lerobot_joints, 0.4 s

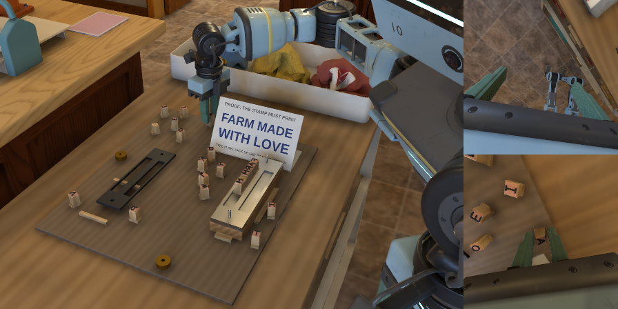R joints 133 92 -103 93 -90 85 53, 413 -608 38, 0 0 -100, -78 -62 0, 25. L joints 161 59 -87 108 121 -115 57, 414 307 329, 0 0 -100, 0 -100 0, 110. Torso joints 280. Base. Camera 630 496 737, -20 -78 -59, -97 23 2
{"right_j1.pos": 132.8, "right_j2.pos": 91.5, "right_j3.pos": -102.6, "right_j4.pos": 92.8, "right_j5.pos": -90.4, "right_j6.pos": 85.3, "right_j7.pos": 52.6, "right_grip.pos": 23, "left_j1.pos": 160.8, "left_j2.pos": 58.7, "left_j3.pos": -86.6, "left_j4.pos": 108.1, "left_j5.pos": 120.5, "left_j6.pos": -115.2, "left_j7.pos": 57.0, "left_grip.pos": 100, "t1.pos": 279.6, "forward.pos": 0.0, "left.pos": 0.0, "turn_left.pos": 0.0}

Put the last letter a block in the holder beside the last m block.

{"right_j1.pos": 132.6, "right_j2.pos": 91.5, "right_j3.pos": -102.7, "right_j4.pos": 92.8, "right_j5.pos": -90.4, "right_j6.pos": 85.1, "right_j7.pos": 52.7, "right_grip.pos": 9, "left_j1.pos": 160.8, "left_j2.pos": 58.7, "left_j3.pos": -86.6, "left_j4.pos": 108.1, "left_j5.pos": 120.5, "left_j6.pos": -115.2, "left_j7.pos": 57.0, "left_grip.pos": 100, "t1.pos": 279.6, "forward.pos": -0.1, "left.pos": 0.0, "turn_left.pos": 0.0}
